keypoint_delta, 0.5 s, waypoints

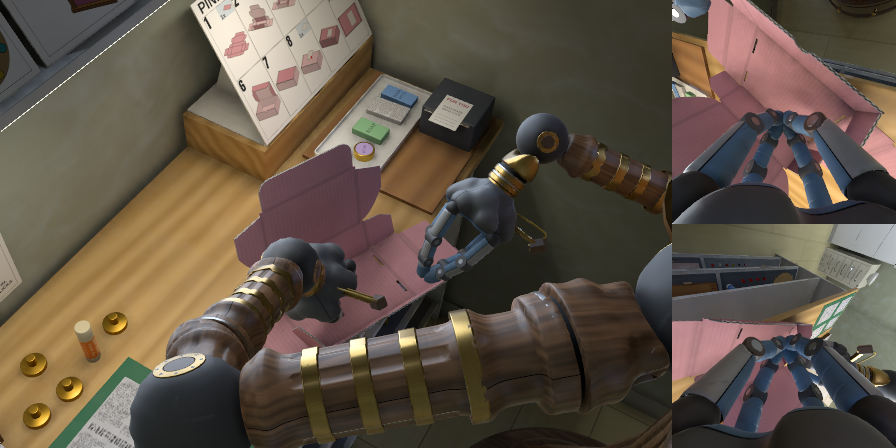R 199 1075 805, -59 67 -45, -69 -71 -15, 0, tips 0 -6 179, 9 3 180, -2 10 181, -11 1 179. L 28 1112 784, 21 86 47, 44 35 -83, 0, tips 0 9 180, 9 -1 180, 1 -11 180, -9 -1 180. Base. Camera 1983, 3 77 64, 100 -4 0

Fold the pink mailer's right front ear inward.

R565528499483479492482481505t500524484i464497473m502464473r534499475 L513529512497498503501501496t500474483i464500473m500535474r536501473 B500500500
